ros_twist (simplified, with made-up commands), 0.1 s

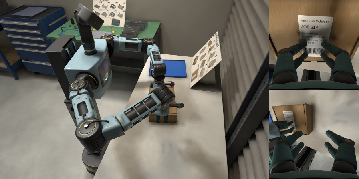R 448 -216 998, -3 37 -93, 6 -92 -37, 60, tips 18 -38 131, 19 38 131, -19 38 131, -19 -38 131. L 427 1 890, 1 0 -100, 7 -100 0, 36, tips 18 26 131, 19 -26 131, -19 -26 131, -19 26 131. Base. Camera 437 -798 1687, -14 73 -67, 99 14 -6

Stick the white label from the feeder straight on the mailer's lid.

right_twist: {linear: {x: 0.000, y: 0.000, z: 0.000}, angular: {x: 0.00, y: 0.00, z: 0.00}}
right_gripper: {position: 0.060}
right_thumb: {thumb_x: 0.000, thumb_y: 0.000, thumb_z: 0.000}
right_index: {index_x: 0.000, index_y: 0.000, index_z: 0.000}
right_middle: {middle_x: 0.000, middle_y: 0.000, middle_z: 0.000}
right_ring: {ring_x: 0.000, ring_y: 0.000, ring_z: 0.000}
left_twist: {linear: {x: 0.009, y: 0.003, z: 0.123}, angular: {x: 0.00, y: 0.00, z: 0.00}}
left_gripper: {position: 0.035}
left_thumb: {thumb_x: 0.009, thumb_y: -0.003, thumb_z: -0.005}
left_index: {index_x: 0.000, index_y: 0.000, index_z: 0.000}
left_middle: {middle_x: 0.000, middle_y: 0.000, middle_z: 0.000}
left_ring: {ring_x: 0.000, ring_y: 0.000, ring_z: 0.000}
cmd_vel: {linear: {x: 0.000, y: 0.000}, angular: {z: 0.00}}
